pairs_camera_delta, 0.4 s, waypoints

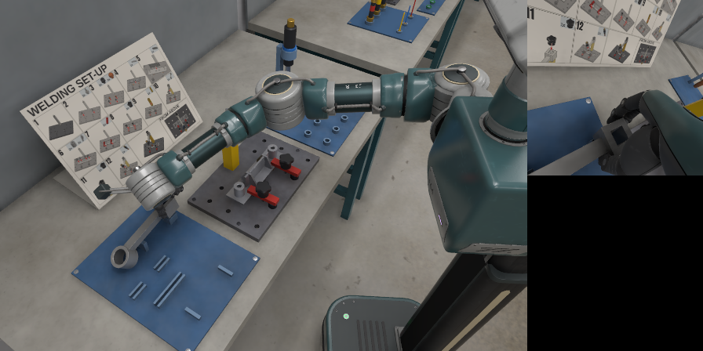R -244 71 991, 0 65 76, -11 -75 65, 39, tips 15 19 124, 25 71 125, 5 76 125, -9 41 57, -22 41 52. Base. Camera 860, 1 -65 -76

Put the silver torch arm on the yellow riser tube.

position x=+12 y=-41 z=-26 rotation rx=-1.2 ry=-7.3 rz=-8.7 grip=-15 thumb thumb_x=+3 thumb_y=+34 thumb_z=-11 index index_x=-3 index_y=-15 index_z=-4 middle middle_x=+1 middle_y=-20 middle_z=-6 ring ring_x=-1 ring_y=+2 ring_z=-2 little little_x=+0 little_y=+1 little_z=-1 | base forward=+1 left=+0 turn_left=+0.0
